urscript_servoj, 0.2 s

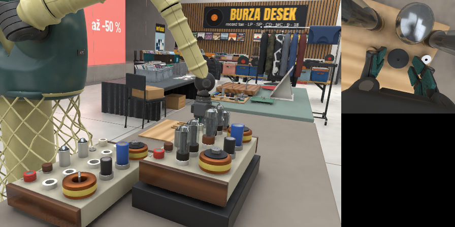R joints 117 -14 9 87 -3 -29 29, 786 -8 32, 0 0 -100, -18 -98 0, 66. Torso joints 723. Base. Camera 941 -1129 409, -25 94 -25, 96 27 4
servoj([2.0392, -0.2413, 0.1505, 1.5200, -0.0562, -0.5066, 0.5128])
rq_move(104)
set_torso([0.723])
set_base([0.000, 0.000, 0.0000])

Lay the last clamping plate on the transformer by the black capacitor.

servoj([2.0375, -0.2417, 0.1497, 1.5195, -0.0563, -0.5044, 0.5129])
